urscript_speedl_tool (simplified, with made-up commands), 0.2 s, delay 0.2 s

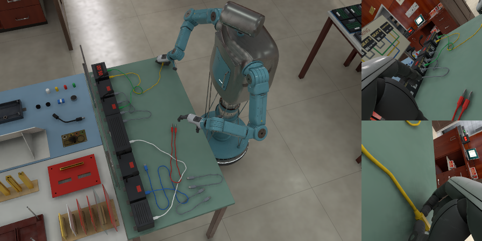R -44 1797 1624, 5 94 34, -98 -3 22, 1, tips 18 34 105, 18 58 107, 6 43 65. L 118 1612 1012, -25 96 15, 83 29 -48, 96, tips 15 12 123, 21 -106 124, 4 -106 125. Base. Camera 1795, 4 84 54, 100 -4 0

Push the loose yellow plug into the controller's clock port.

right: speedl(in_tool([0.000, 0.000, 0.000, 0.00, 0.00, 0.00]), a=5)
right: rq_move(255)
right: set_thumb([0.000, 0.000, 0.000])
right: set_index([0.000, 0.005, 0.002])
right: set_middle([0.000, 0.003, -0.005])
left: speedl(in_tool([0.000, 0.000, 0.000, 0.00, 0.00, 0.00]), a=5)
left: rq_move(0)
left: set_thumb([0.000, 0.000, 0.000])
left: set_index([0.000, 0.000, 0.000])
left: set_middle([0.000, 0.000, 0.000])
set_base([0.000, 0.000, 0.00])
